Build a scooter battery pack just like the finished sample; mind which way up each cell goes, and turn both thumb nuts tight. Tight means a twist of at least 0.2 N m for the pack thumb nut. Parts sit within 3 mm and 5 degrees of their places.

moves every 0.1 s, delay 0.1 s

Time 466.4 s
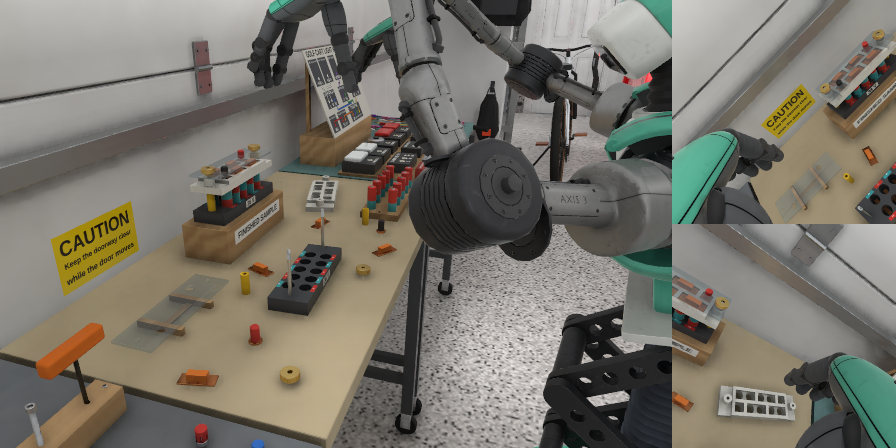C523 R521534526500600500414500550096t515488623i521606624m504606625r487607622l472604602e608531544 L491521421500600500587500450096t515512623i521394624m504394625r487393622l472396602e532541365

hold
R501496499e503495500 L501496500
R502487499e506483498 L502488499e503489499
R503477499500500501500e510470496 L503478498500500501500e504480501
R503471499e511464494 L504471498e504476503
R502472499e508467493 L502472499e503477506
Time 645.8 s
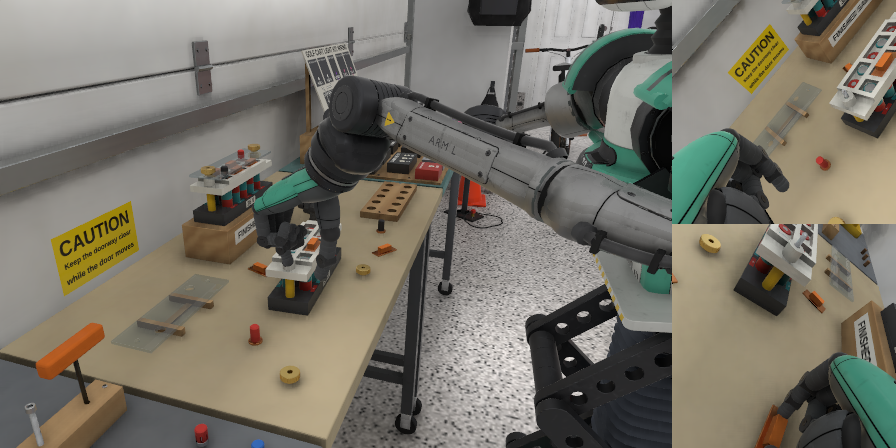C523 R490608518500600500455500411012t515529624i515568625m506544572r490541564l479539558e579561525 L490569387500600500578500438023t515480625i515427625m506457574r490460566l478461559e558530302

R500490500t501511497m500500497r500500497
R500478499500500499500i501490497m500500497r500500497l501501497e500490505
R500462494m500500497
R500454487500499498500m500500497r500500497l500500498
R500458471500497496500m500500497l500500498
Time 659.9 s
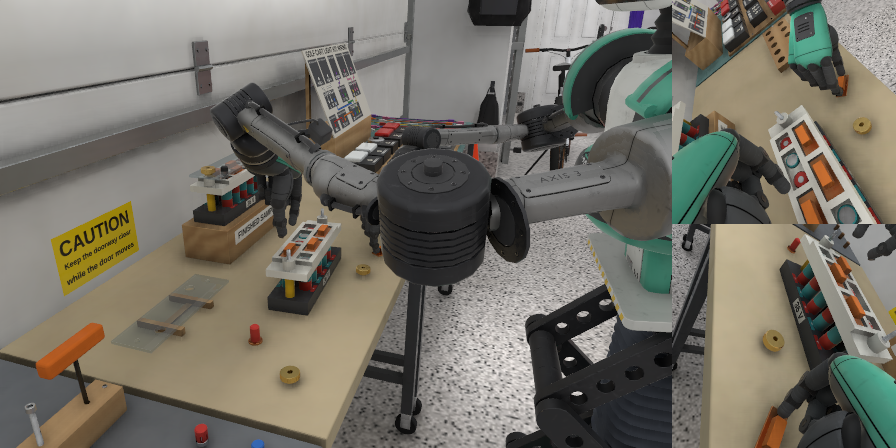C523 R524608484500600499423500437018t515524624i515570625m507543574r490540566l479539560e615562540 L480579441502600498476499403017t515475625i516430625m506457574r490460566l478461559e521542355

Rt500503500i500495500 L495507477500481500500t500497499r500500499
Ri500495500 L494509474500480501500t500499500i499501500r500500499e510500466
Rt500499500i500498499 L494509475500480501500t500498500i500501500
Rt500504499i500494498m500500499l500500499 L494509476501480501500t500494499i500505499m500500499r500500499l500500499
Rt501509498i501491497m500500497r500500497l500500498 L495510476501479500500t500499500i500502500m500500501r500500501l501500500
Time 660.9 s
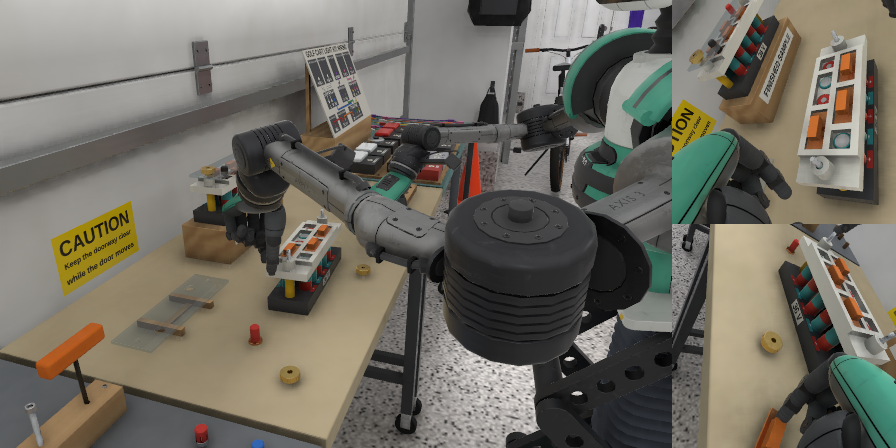C523 R524606483500600499423500437012t515527624i515565625m507543570r490540562l479539556e615561540 L474586419501600500540500408012t515472624i515434625m506457575r490460566l479461560e531542329

R485455490500494497500m500500497r500500497l500500498 L494509475500480501500
R472462483499488494500 L494509476500480501500
R462472476499484492500m500500497r500501498l500501498 L494512480500483500500
R458478473499482491500 L496519488500490500500e505499493
R458480473499482492500 L498519495500496500500e501502499
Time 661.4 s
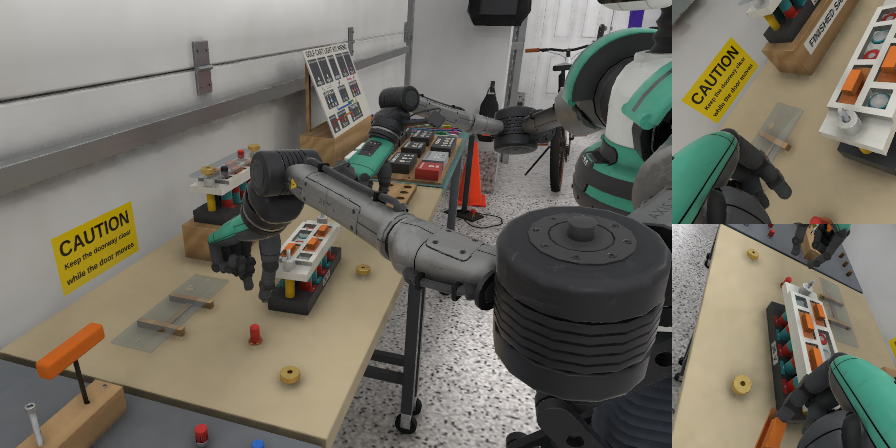C523 R514588477507600499432504427012t515527624i515565625m507543566r491540558l479540553e596563534 L471590407500600500568501427012t515472624i515434625m506457575r490460566l479461560e537542320

R458480474498482492500m500501498r499501499l500501499 L500511498e500502500
R458479474498482492500
R458481473498482492500
R461488474499484493500t500510498m500501499r500501499l500501499
R466499477499486494500
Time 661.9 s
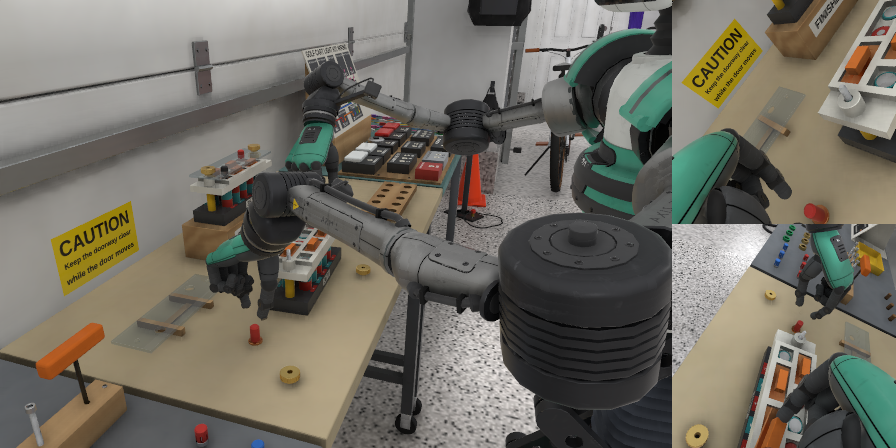C523 R494578464523597501460510409013t515527624i515565625m507544563r490541557l478541552e564555513 L471596406500600500571501429012t515472624i515434625m506457575r490460566l479461560e538543320

R473510482499489496500
R485519490500494498500r500502499
R495522498
R499516503
hold
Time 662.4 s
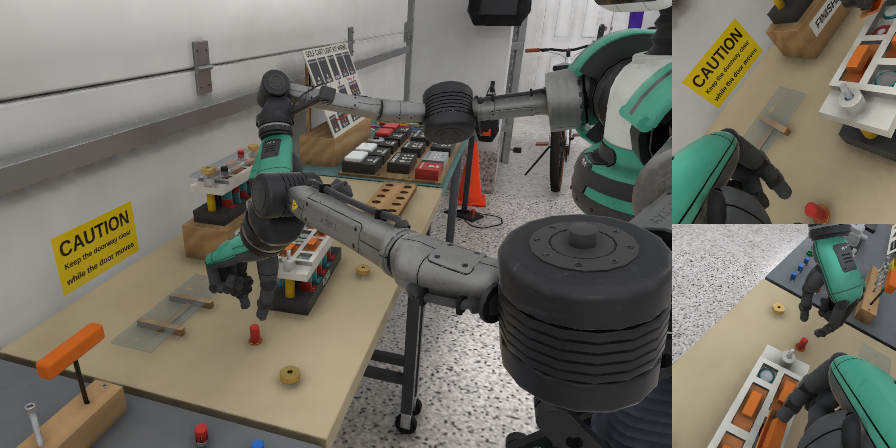C523 R483582456529595504476511404013t514527624i515565625m507545562r490543556l478542551e552545493 L471596405500600501571501429012t515472624i515434625m506457575r490460566l479461560e538543320

hold
hold
R501504500500500499500 L499506501
R502508501 L498512503
R502509501500499499500 L498519504499500499500
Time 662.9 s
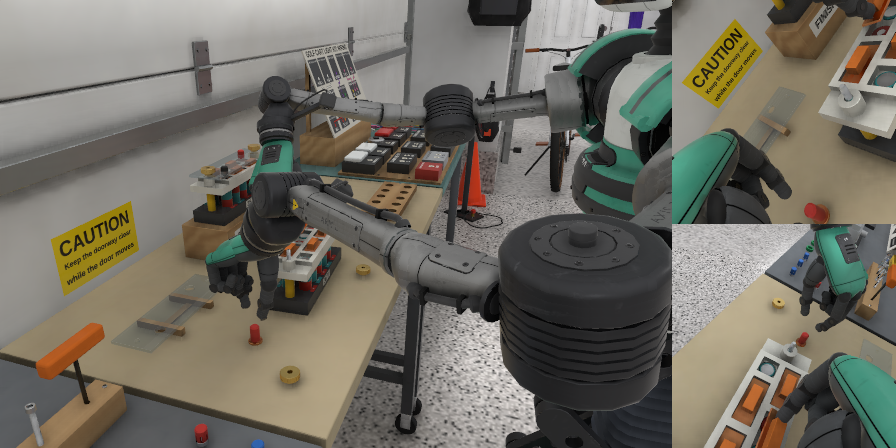C523 R483584457529596504476511404013t514527624i515565625m507545562r490543556l478542551e553546493 L470596406500600501571501429012t515472624i515434625m506457575r490460566l479461560e538543320

R501505500 L497520503
R498502498 L499518502
R497501497 L500514500
R497501498 L501508500
R499502500500500501500 L500503500
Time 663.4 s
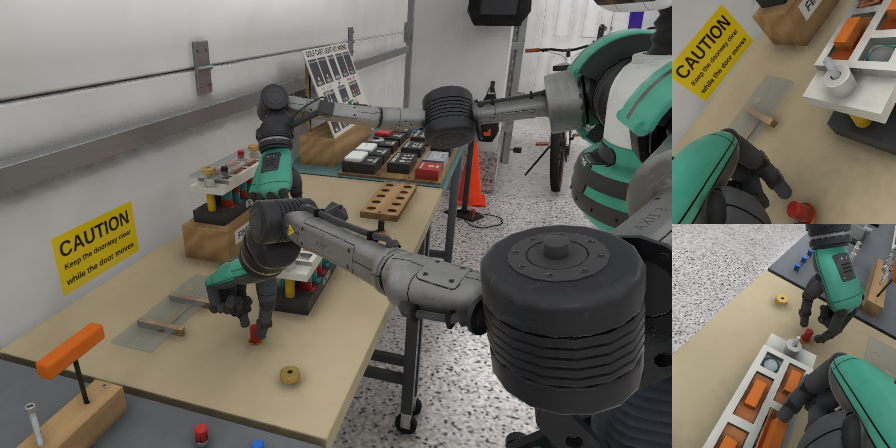C523 R483587456530595504477511403013t514527624i515565625m507545562r490543556l478542551e552546492 L470605407501600500571499429012t515472624i515434625m506457575r490460566l479461560e536546322

R502502501499500508500
R505502501498500516500
R508503502497500520500e527530544
R508503502497500520500e527524537
R506501501498500513500
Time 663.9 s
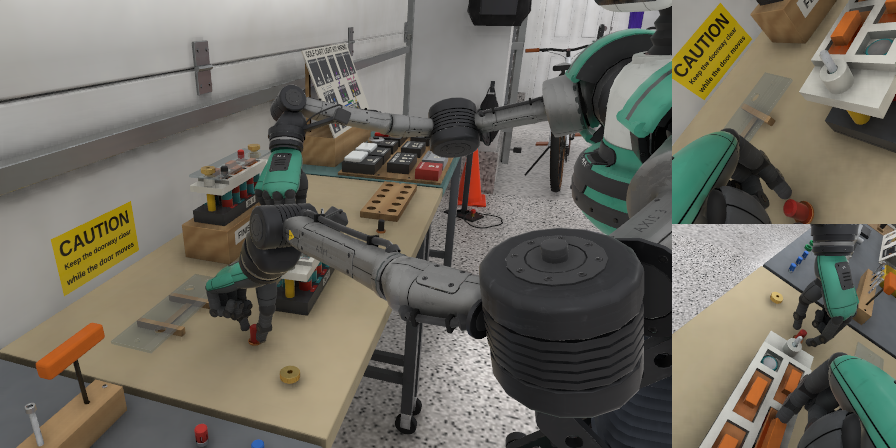C523 R483588456513599502475505403014t515526624i515565625m507545562r490543556l478542551e558554502 L470606407501600500571499429012t515472624i515434625m506457575r490460566l479461560e536546322

hold
hold
hold
hold
Rt501506499i501495499
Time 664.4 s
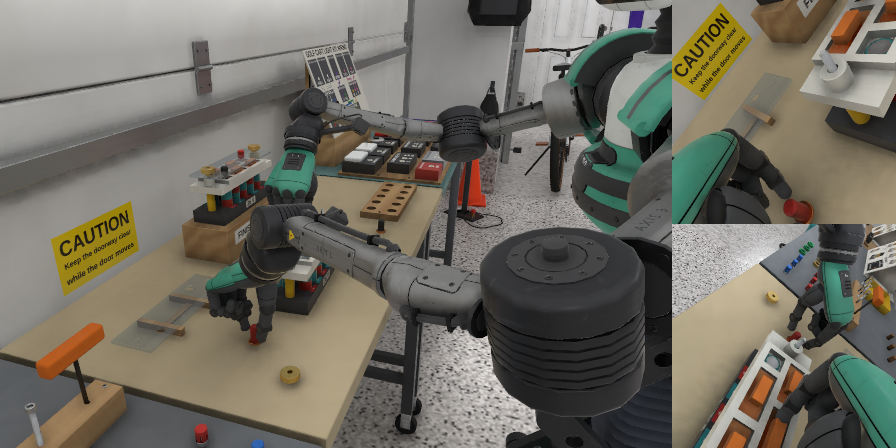C523 R484589457501600501475501403014t515526624i515565625m507545562r490543556l478542551e563558508 L469606407501600500571499429012t515472624i515434625m506457575r490460566l479461560e536546322

Rt501500500i500499500
R500498500t500499500i500501500
R500496500t500498500i500502500
R500490500t499498500i500502500
R501483501t500497500i500503500
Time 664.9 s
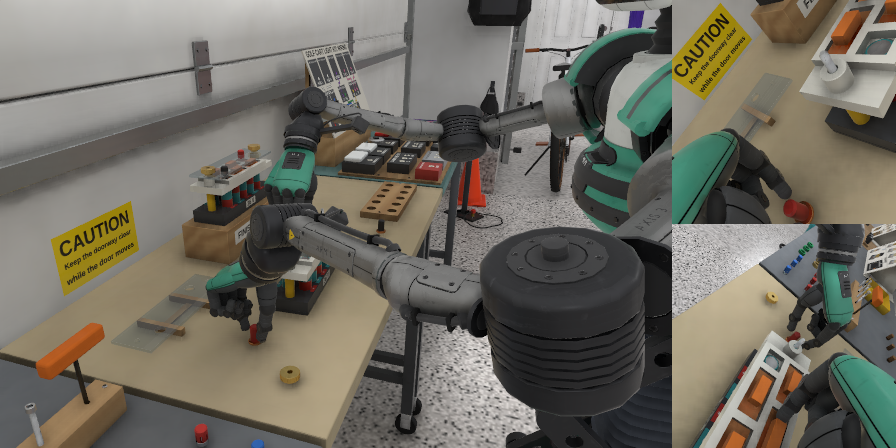C523 R484588457501600501475501403016t515525624i515566625m507545562r490543556l478542551e563558508 L470606407501600500571499429012t515472624i515434625m506457575r490460566l479461560e536546322

R501479500t500497500i500505500m500499503r500498502l500499502
R501480500m500498507r500499504l500499503
R500488499i500503500m499499508r500498507l501498506
R500495500m499499507l500499503
Ri500501500m500500505r500499503
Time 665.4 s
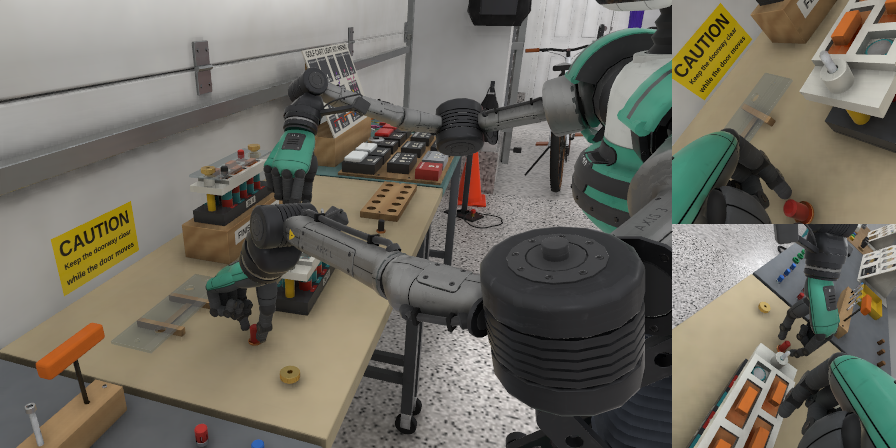C523 R484580457501600500475501403021t515521624i515572625m507543568r490542560l478541554e561555508 L470606407501600500571499429012t515472624i515434625m506457575r490460566l479461560e536546322

Rm500500502r500500502l500500502
R501500500m500500502r500500502
hold
Rm500500502r500500502l500500502
R502497502500501500500t500505500i500495500m500501501r500499502l501499502 Lt500495500i501504500
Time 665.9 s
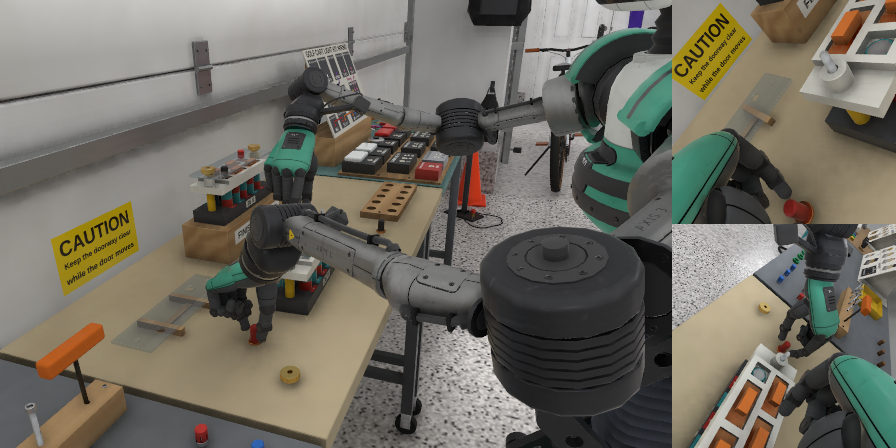C523 R484580457501600501475501403022t515521624i515573625m506543573r490541564l478540558e561555508 L470606407501600500571499429012t515472624i515434625m506457575r490460566l479461560e536546322

R505493506500504500500 L500500500
R511493515500509500500 Lt500495500i501505500
R519500525500514500500t501500500i500499500 Lt500496500i500504500
R526506533499518500500t501504499i501495499m500500499r500500499l500500499 L501500501t500496500i500504500
R529509536499520500500t500501500i500498500m500500501r500501500l500500501 Lt500496500i500504500
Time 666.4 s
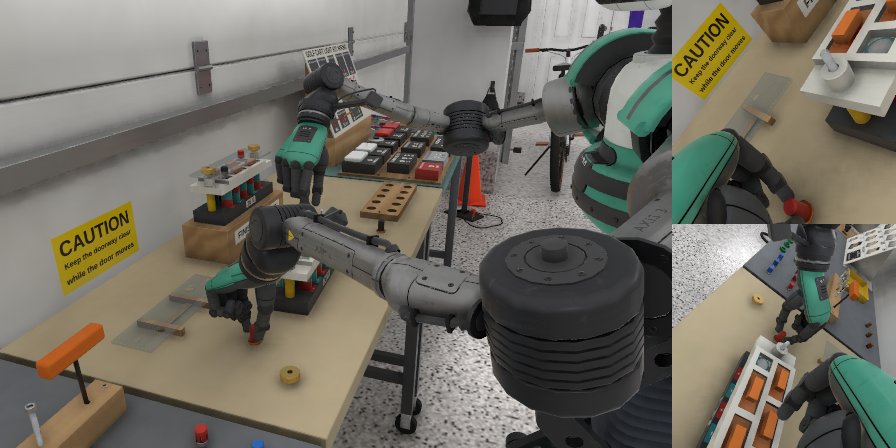C523 R490579464501600501461501408016t515526624i515569625m506544574r490540566l479539560e567557515 L469606407501600500571499429004t515466624i516439625m506457575r490460566l479461560e536546322

R529509537500521500500t500502500i500498500m500500501l500500499 Lt500499500i500502500
R528509536500521500500t500505499i500495499m500500499r500500499 Lt501495498i501506498m500500498r500500498l500500499
R528509535500520500500t500499500i499500500m499500500r500499500l501500500e545500530 Lt500493497i501508497m500500497r500500497l500500497
R528509535500520500500t500503499i500496499m500500499r500500499l501500500e546495528 Lt500492497m500500497
R528509536500520500500t500497501i500503501m500500501r500500501l500500501 L500494500t500490497i501508497m500500497r500500497l501500497
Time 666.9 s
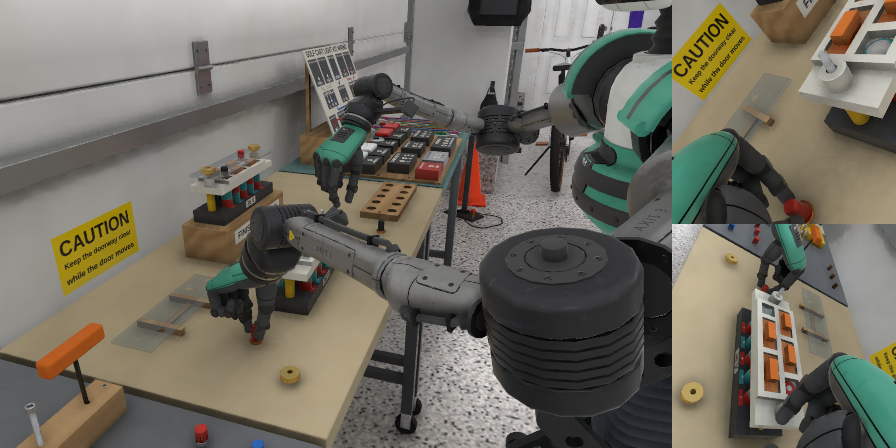C523 R504583482500600500432500427010t515529624i515564625m506543574r490540566l479539559e589561532 L470606407501600500571499429002t515465624i516442625m506456573r490460564l479461558e536546322

R528509537500521500500t500502500i500498500m501500500r499500500l499500500 L500484500m500500497r500500497l501500497
R528509536500520499500t500506499i501494499m500500497r500500498l500500498 L500469500t501490498i501509498m500500497
R527509535500520499500t500499500i500501500m500500501r499500500l500500501 L501454501m500500497r500500497l500500498
R527509535501520500500r500500501l500500501 L502448509501501499500m500500497r500500497l500500498
R527510536501520500500i499505501m500500502l500500501 L505451521502503498500i502510496m500500497l500500498e489485511
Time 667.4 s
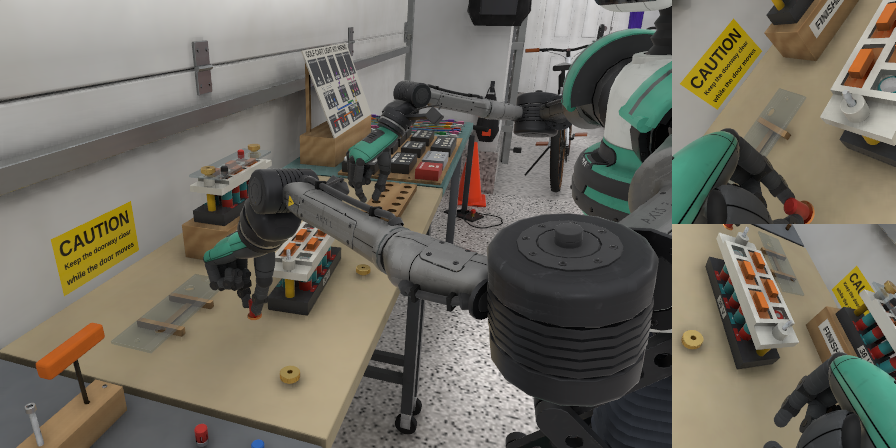C523 R519588501500600500409500459009t515530624i516564625m506543574r490540566l479539560e618552544 L470590408501600500570500429001t515464624i516441626m507456568r491460559l479461554e536542322

R523513529500516500500 L509463535503504496500t501489497i502512496m500500497r500499498l500499498e485489518
R514519517500510500500 L511475546504506495500t501491497i501509497m500500497e481494527
R506519506 L513486553504507494500t501494498i501505498m500499498l500499499
R501511502500501499500 L513489555505507494500t501495498m500499500r499498500l500499500
L514490554505506494500m500500501l500499501
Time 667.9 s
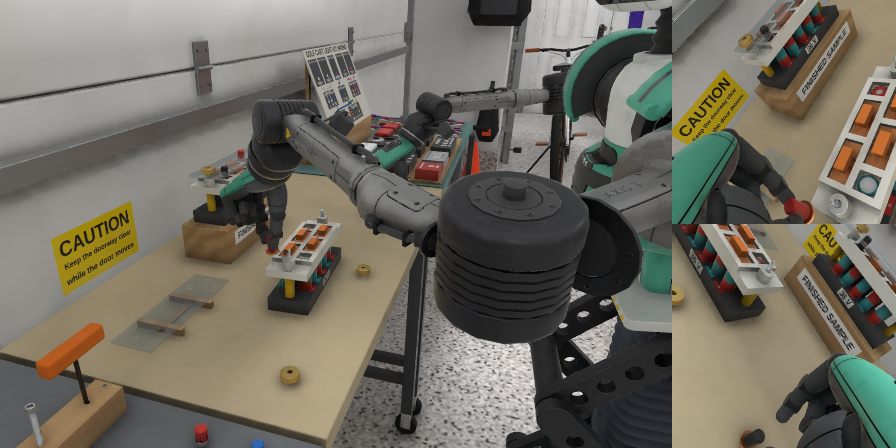C523 R525595509500600500403500474012t515528624i515566625m506543574r490540566l478539560e628543546 L475578428508600505564499423002t515465624i516441625m507456564r491459558l479460552e529539331

L515489554505506494500m500501502r499499501
L515489554505507494500l500500501e487499539
L515489554505507494500e489498541
L513495552505506495500r500500501e492501540
L512507548505506495500t501493498i500507498e495507538
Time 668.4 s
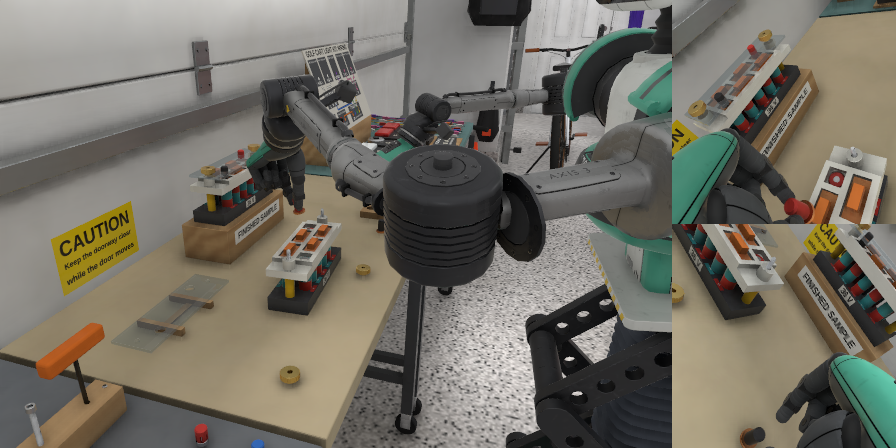C523 R525596510500600500403500474012t515528624i515566625m506543574r490540566l478539560e628543546 L483573455520597512554499416001t515465624i516441625m507456566r490458559l478459553e522540351

L509518535504504496500t501492498i501508498m500499499r500500499
L505524518t501490497i501509497m500499498r500499498l500500499
L501521504501500500500t502489497i502510497l500499498
R500499499 L500512499t501493498i501507498m500500498r500499498
Lt501495499i501505499m499500500r500500499l501500500
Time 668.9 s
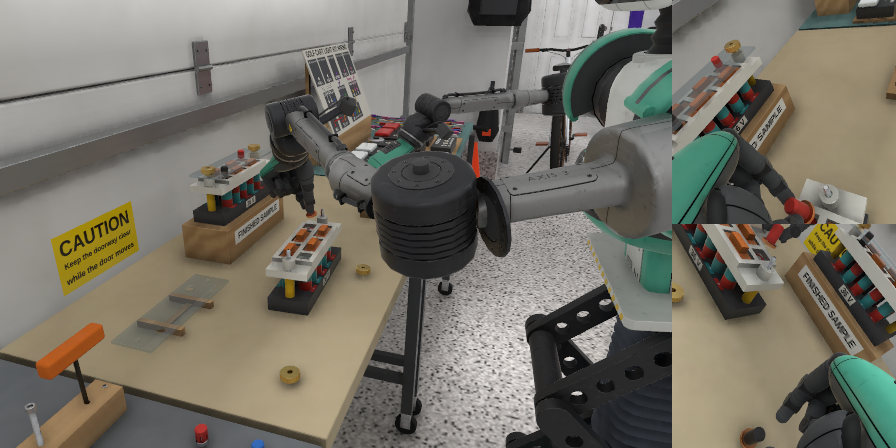C523 R525596510500600500403500474012t515528624i515566625m506543574r490540566l478539560e628543546 L486581467525596514550500413001t515464624i516442625m507455564r490457557l478458552e521544363

Lm500500501r500501501l501501501
Lm500500502r500501502l501501502
R500501500 L500500499
R499505499 L499506498502500501500
R498511498 L498512497504500501500
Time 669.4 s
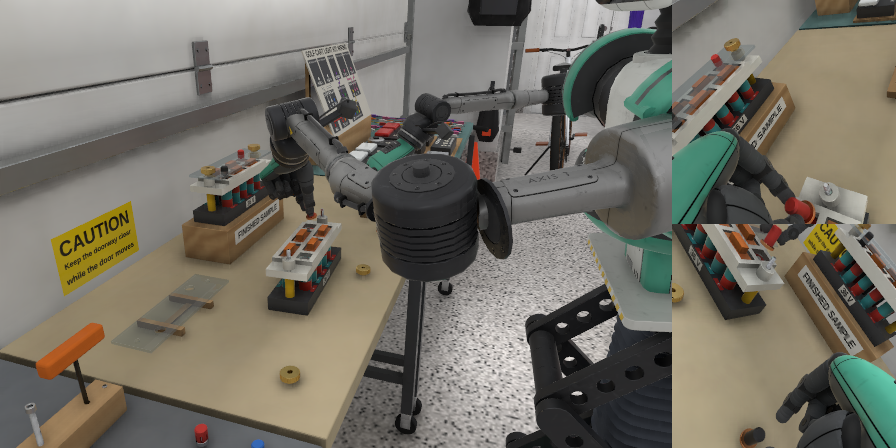C523 R525596510500600500403500474012t515528624i515566625m506543574r490540566l478539560e628543546 L486582467525596515550500413002t515465624i516441626m507455566r490458559l479459553e521545362

R497517498 L499512498
R497520498 L499507499
R498518499 L498503500
R500515499 L497501498
R500508500 L498501498
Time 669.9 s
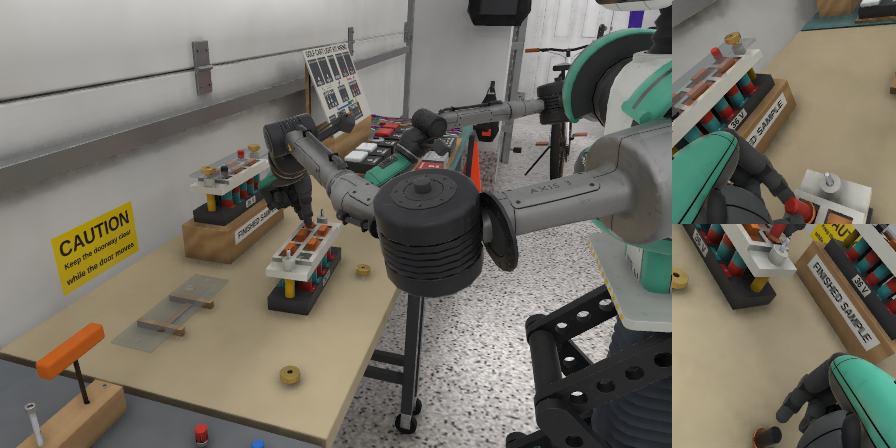C523 R524604509500600500403500474012t515528624i515566625m506543574r490540566l478539560e626548545 L485586466524595518550504414002t515465624i516441626m507455566r490458559l479459553e522548361

L500502499499500501500
L503502501496500507500
L506500503492500513500
L507499504490500518500
L507500505490500517500
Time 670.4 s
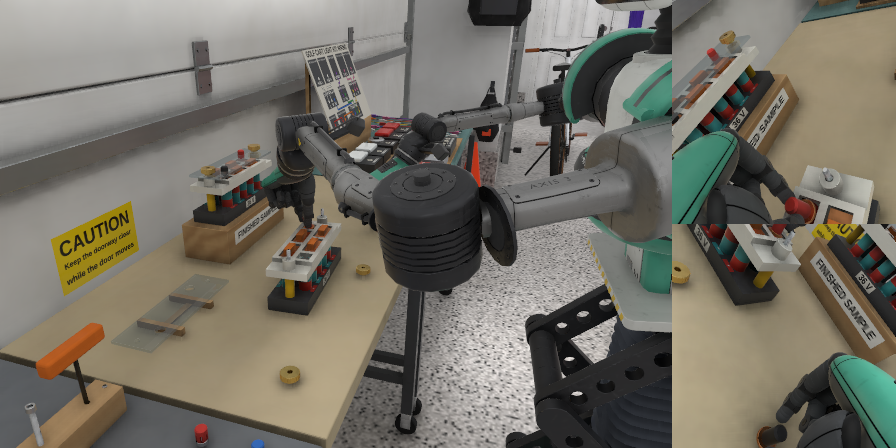C523 R524606509500600500403500474012t515528624i515566625m506543574r490540566l478539560e626549545 L485587466513599511550503413002t516465624i516441626m507455566r490458559l479459553e521546361

L505500503494500511500
hold
hold
L500500500500500500500
L500500500
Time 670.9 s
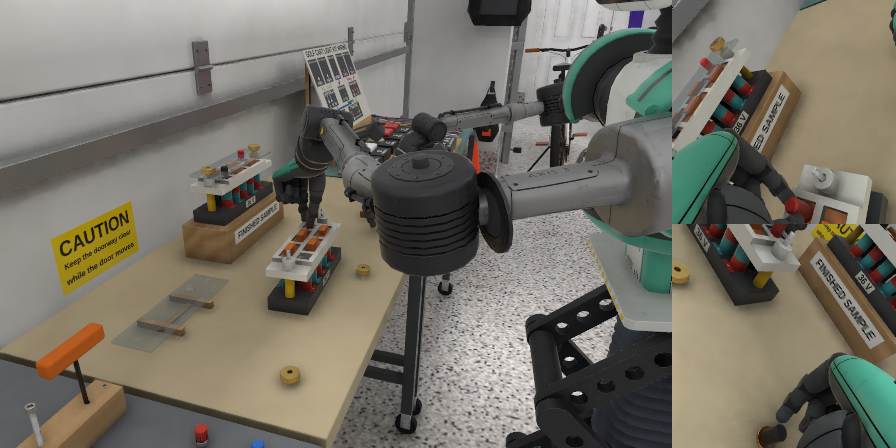C523 R524606509500600500403500474012t515528624i515566625m506543574r490540566l478539560e626549545 L486587467500600504549504413001t516465624i516441626m507455566r490458559l479459553e521543362

R501500500t500504500i500495500 Lt500498499i500503499
R500501500 L500499500t500499500i500501500
R500501500i500495500 Lt500501500i500499500
Rt500503500i501495500 L500498500t500502500i500498500
Rt500503500i501495500 L500492500t500502500i500498500
Ri501495500 L500483500t500503500i499497500e498489500
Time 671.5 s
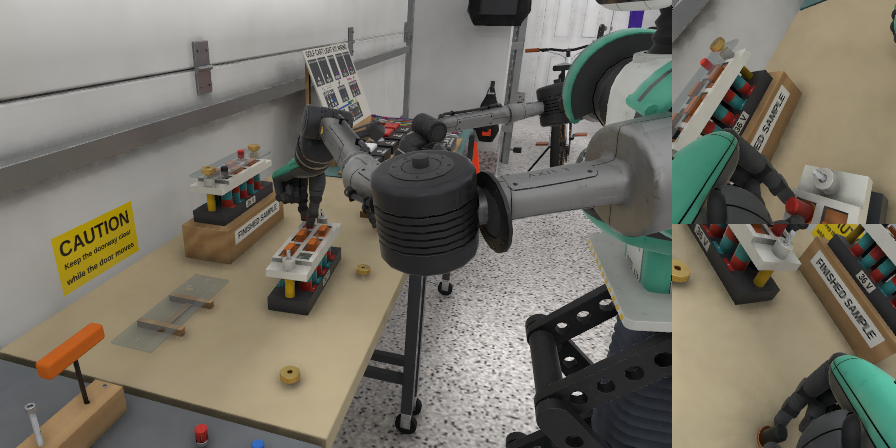C523 R524606509500600500403500474005t515532624i516560626m506543574r490540566l478539560e626549545 L486587467500600504549504413004t515466625i516440626m507455566r490458559l479459553e520543362

Rt500501500i500497499 L501478489500498500500t500505500i499494500m500501503r500500502l500500502
Rt500505499i500494498m500500499r500500498l500500499 L502480471499494500500m500502504r500501505l500500503
Rt501510497i502490496m500500497r500500497l501500497 L502486455499491500500i500497500m500500503
Rt501511496i502490496 L502490447499490500500m500500502r500501504
R500495499t501512496i502489496m500500497r500500497l501501497 L502492445499490499500m500500502r500500502l500500502
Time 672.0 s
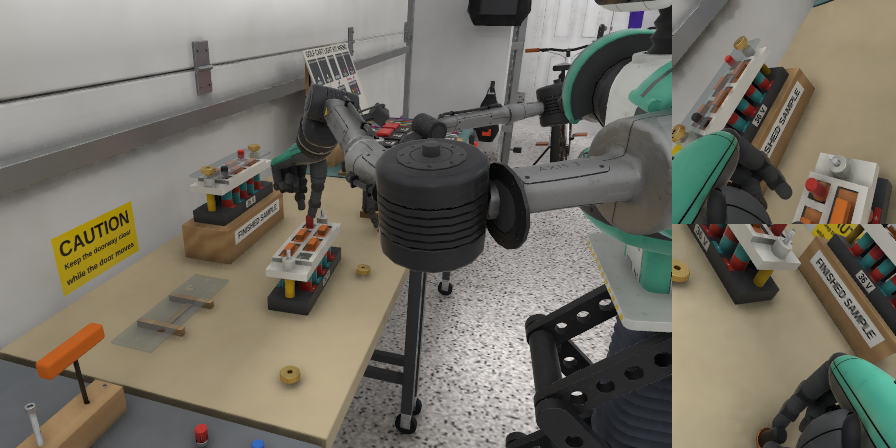C523 R524606509500600500403500474003t515533624i516557625m507544573r490540565l478539558e626549545 L487579458499600503555503417011t515471624i515434626m507457569r490459563l478459556e521539353

R500485499m500500497r500500497l501501497 L503493445499489499500m500500502r500500502e516494453
R499471497t501511497m500500497 L504493446499489499500m500500502e519493454
R497459493m500500497r500500497l500500498 L504492445499489499500m500500502l500501501e522492456
R490459483498498500500 L503492445499489499500m499500502
R481469468496496499500t502511497m500500497r500501497l500500498 L502492444499489499500m499500502
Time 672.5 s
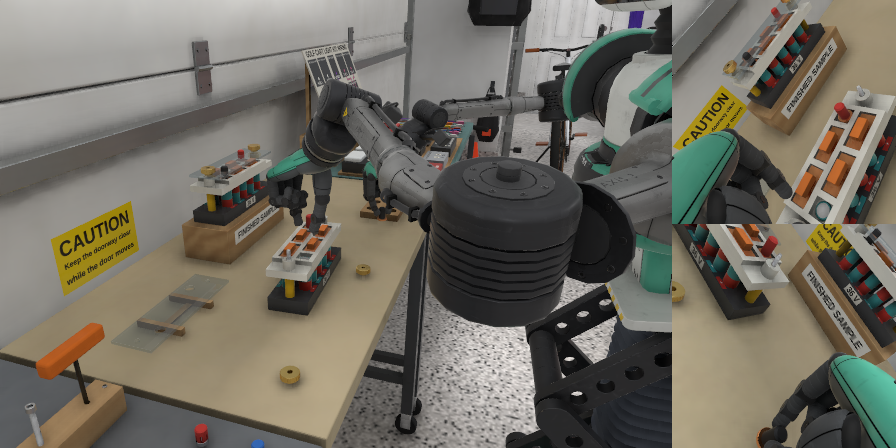C523 R523594507500600500403500474002t515533624i516557625m507544568r490540560l479540554e624547545 L488574428499600502571502430012t515472624i515434626m507457572r490459566l478460558e532536326

R475482457495495498500 L502494444499489499500l501501501
R473487453495495497500 L501494444499490499500m500500501
R473489452495495497500m500500497r500501498l500501499 L502493445498490499500
R474489452495495498500 L503493446498489499500
R474490452495495498500 L503494452499490499500
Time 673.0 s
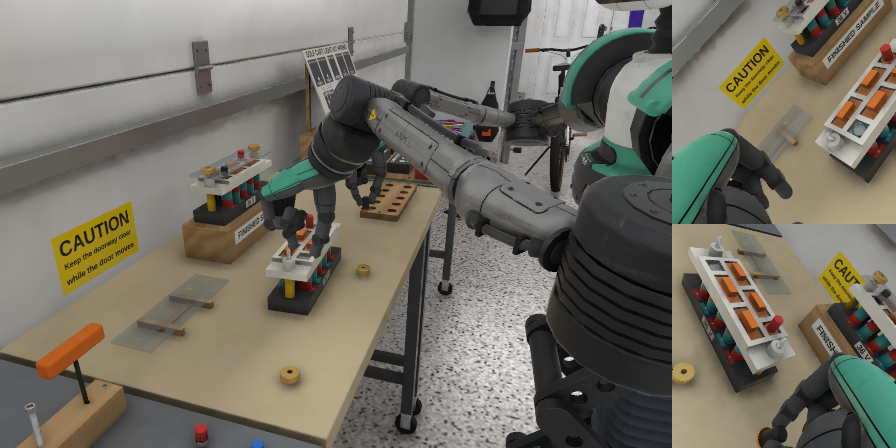C523 R512586488504600492406501467002t515533624i516557625m507544565r490541557l479540552e605560539 L489571403499600501582501442011t515472624i515434626m506457574r490459566l479461559e545534311

R474490452495495498500m500501499r499501499l500501499 L502495462499493499500
R474490452495495498500 L501496476499496500500
R473490452494495499500e459501473
R473490453494495499500 L500500498
R473490452494495499500 L500500501500500499500
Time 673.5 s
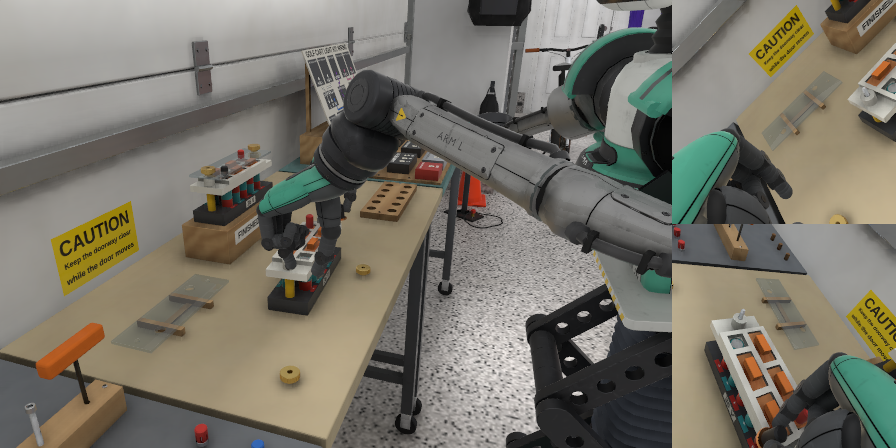C523 R499581463509598484409502458003t515533624i516557625m507545563r490542556l478542551e582564525 L490569387499600500588501452011t515472624i515434626m506457574r490459566l479461559e557531303

R474491453495495498500
R474493453495495498500
R479500463496496499500
R488512479497498500500
R496516494
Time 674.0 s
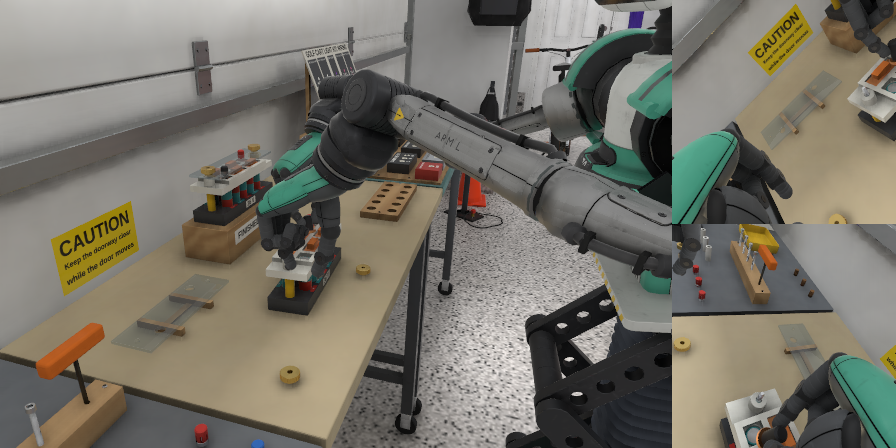C523 R487577440515596477413501450003t515533624i516557625m507545563r490542556l478542551e565562508 L490569387500600500588500452011t515472624i515434626m506457574r490459566l479461559e556532303

hold
R500502501
R500500501
hold
hold
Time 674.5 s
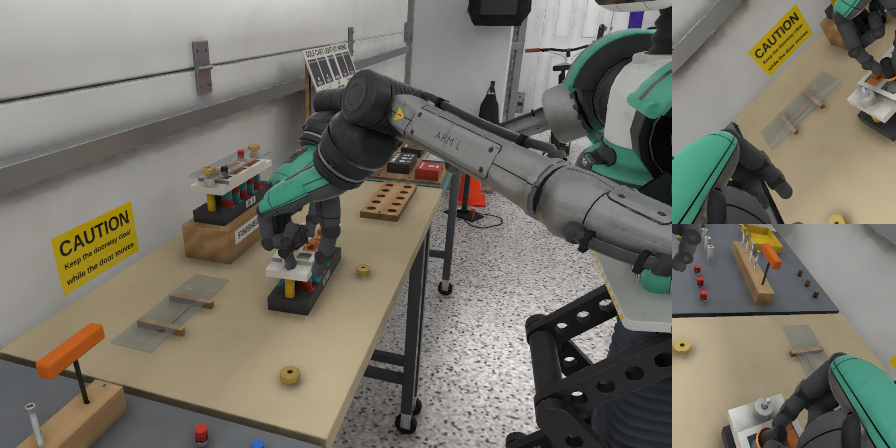C523 R486582439514596476414500450003t515533624i516557625m507545563r490542556l478542551e565564507 L490569387500600500588500452011t515472624i515434626m506457574r490459566l479461559e556532303

Lt500505501i500494501m500500505
Lt499517502i501482502m499495523
Lt500530501i504471501m498472544
Lt500532499i504469498m498448545
Rt503511497r500501500 Lt501525496i506478496m501448527
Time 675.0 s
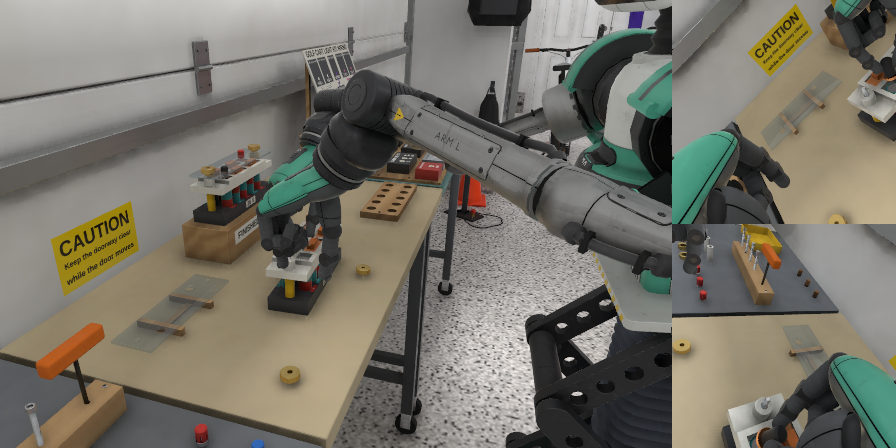C523 R486582439514596476413500450003t515533624i516557625m507545563r490542556l478542551e565564507 L490569387500600500588500452038t514487627i517416628m505452598r490459566l479461559e556532303

Li505489497m502462508
Lm502482499
hold
Lm500497500
Lm500499500
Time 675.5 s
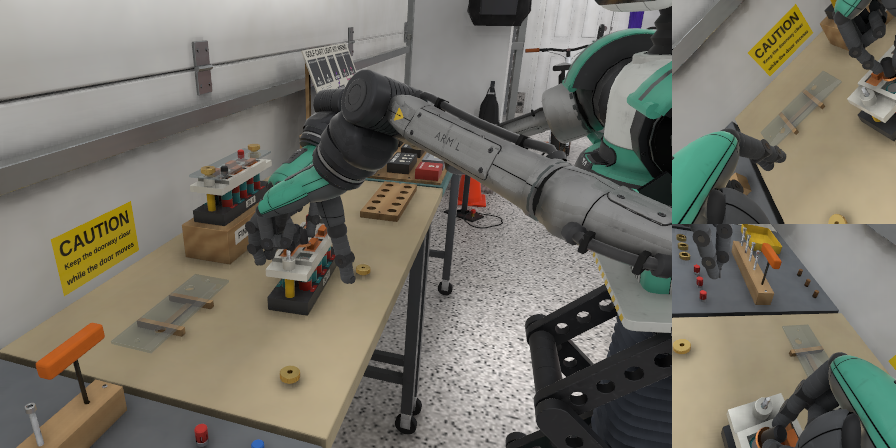C523 R486582439514596476413500450003t516533624i516557625m507545563r490543556l478542551e565564507 L490569387500600500588500452096t515512623i523396625m506395625r490459566l479461559e556532303

R500502499499500500500
R501508498498501501500
R502512498498501502500
R502510499
R500505500499500501500
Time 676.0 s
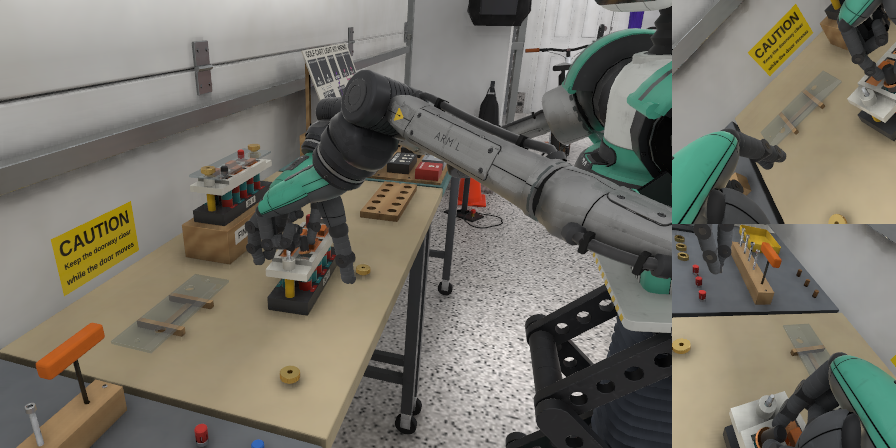C523 R486585438513596474413498451003t516533624i516557625m507545563r490543556l478542551e567566508 L490569387500600500588500452096t515512623i523396625m506394625r490459566l479461559e556532303

R498502502
R498501503
R499502502
R501502500503500501500
R503502496509500505500
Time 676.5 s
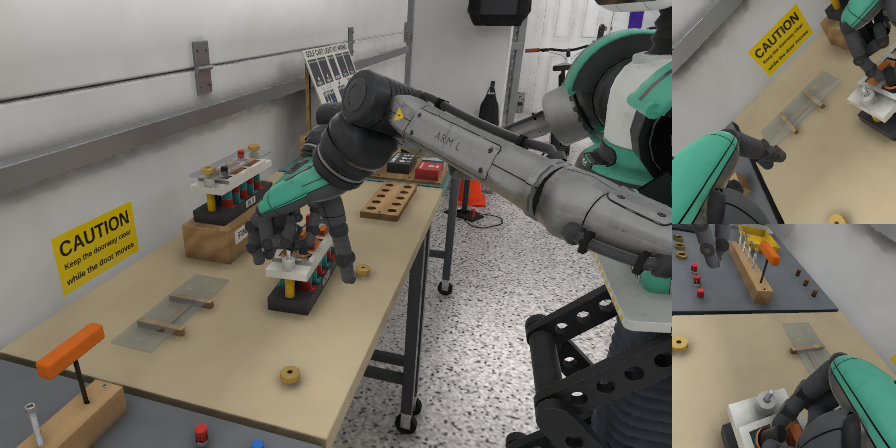C523 R485586439512596473413497451003t516533624i516557625m507545563r490543556l478542551e568567508 L490569387500600500588500452096t515512623i523396625m506394625r490459566l479461559e556532303

R504500493515500509500
R505500492518500511500
R504500493516500509500
hold
hold
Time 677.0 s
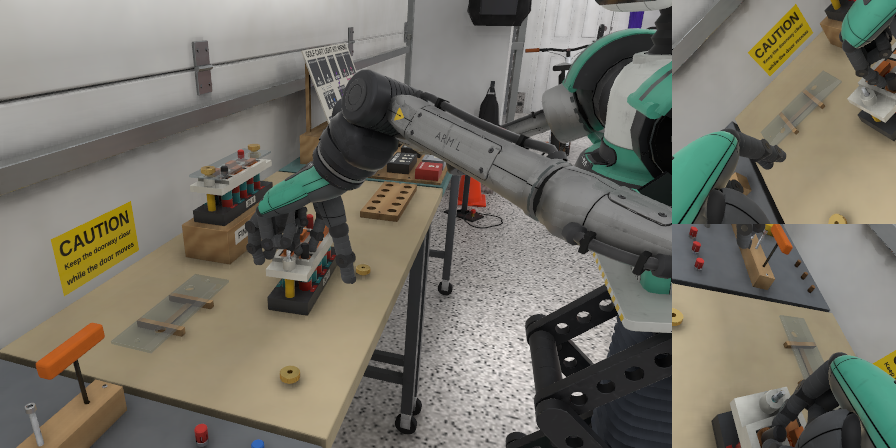C523 R486587437498600497413497450003t516533624i516557625m507545563r490543556l478542551e566565507 L490569387500600500588500452096t515512623i523396625m506394625r490459566l479461559e556532303

hold
hold
hold
hold
R501499500t501509498i501492498 L491504506500499500500t500491501i500502500m500503500
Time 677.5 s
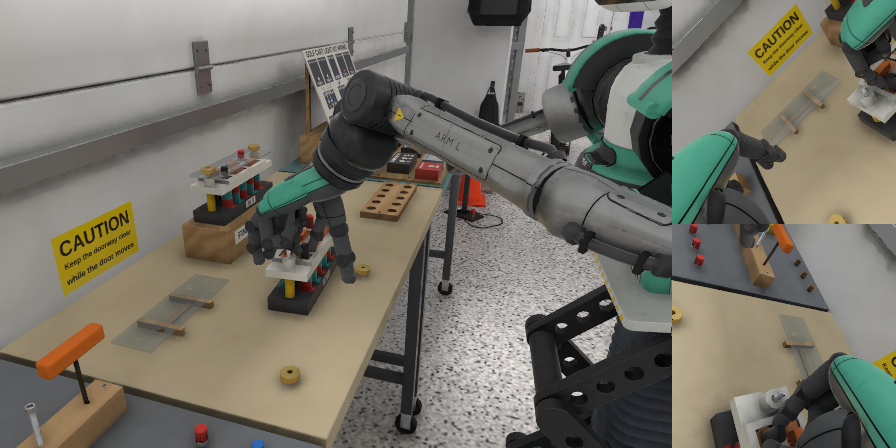C523 R486587437498600497413497450003t516533624i516557625m507545563r490543556l478542551e566565507 L490569387500600500588500452096t515512623i523396625m506394625r490459566l479461559e556532303

Rt500503499i500497499 L481509513500498500500t500489501i500508500m500509500
R500498500t500499500i500501500 L469515522500497500500t500489501i500510500m500512500e469505521
R499496500t500498500 L460519527500496501500t500493502i501500500m500502501
R500488500t500498500i500502500 L455521530500496501500t500498500i501498499m500501500
R502480503t501498500i500502500 L455523531500496501500t500499500i500500499m501500500
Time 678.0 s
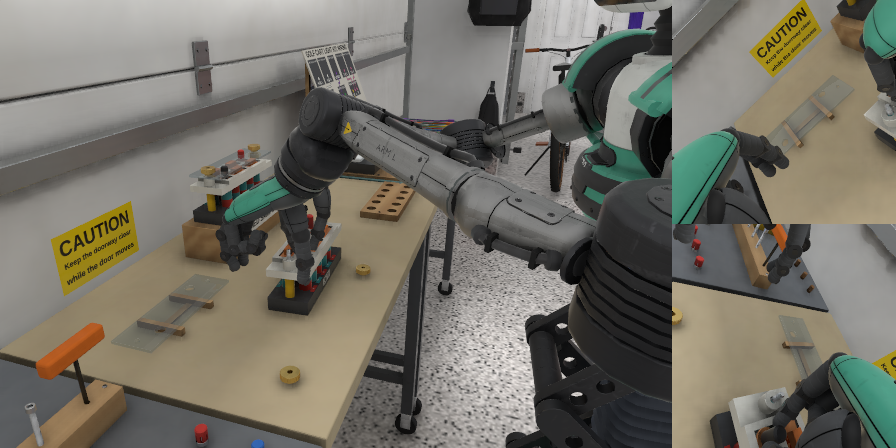C523 R486586437499600497413497450006t516531624i516559626m507545563r490543556l478542551e566565507 L477576396500600500590500456083t515500625i524402626m506402626r490459566l479461559e545534311

R509478516500502500500t500496500i499506500m500500502r500499501l500499501 L455522531500495501500t500495500i500504500m500505500
R516482532501506500500m500500504r500497503e514493525 L456522531500495501500t499500500i500501500m500502500
R522488544501508500500t499498500m500499504r500498506l501498505 L456522531500495501500t499500500i500501500
R524491548500509499500m500499507l501499503 L456522531500496501500t500503500i500502500m500501500
R526494549500509499500t499500500m499500504l501499506 L455523531500496501500t500502500m500502500e479508550
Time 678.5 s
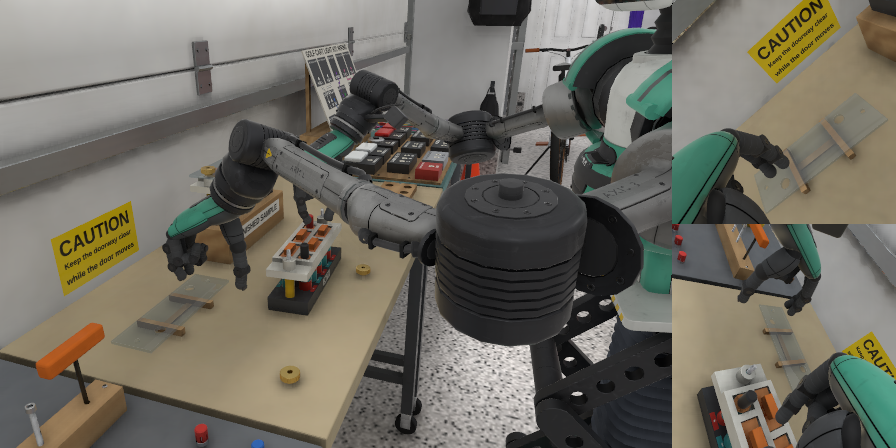C523 R493577449498600498410497457012t516528624i515565626m507544567r490540560l478540554e570562515 L454587411501600500593499463078t515498624i524405625m506405625r490459566l479461559e529539331

R525494549501509499500m499501504r500500502 L456522529500496501500e482506552
R525493549501509499500m500500502r500500502l500499504 L464517524500496502500e488505545
R525492548500508498500m500500502r500500502l500500502 L475512517500497502500e493505535
R525491548500509499500m500500502r500500502 L487505509e497502519
R525492547501509499500m500500502r500500502 L495502503
